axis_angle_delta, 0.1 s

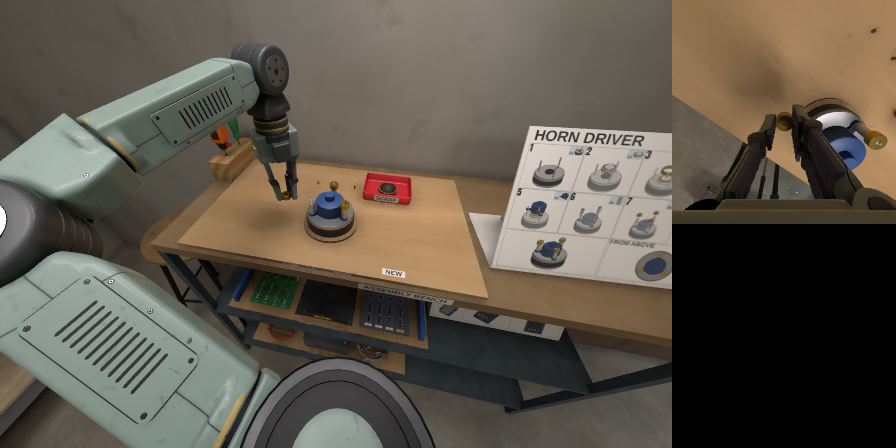R 675 131 112, 0 0 -100, 50 -86 0, 20. Base. Camera 237 1 435, 71 1 -70, 2 -100 0

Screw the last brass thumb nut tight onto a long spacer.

position: -0.3 -1.2 1.8; rotation: 0.00 0.00 1.00 20.6; gripper: 1.2
base: 0.0 0.0 0.0
